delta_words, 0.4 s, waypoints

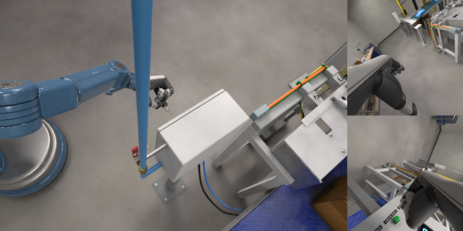R 75 982 491, 65 48 -60, 51 32 80, 0, tips 30 62 114, 24 68 177, 9 62 106, -14 57 94, -31 55 85. L -347 657 859, 0 100 0, -81 0 -58, 136, tips 21 15 175, 30 -149 177, 6 -149 178, -18 -150 173, -40 -147 146. Camera 2070, 10 90 42, 99 -11 0

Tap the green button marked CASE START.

R left 3 down 1 away 3 tipaway 0t500500500i500500501m500500500r500500500l500500500 L right 1 near 2 tipaway 0
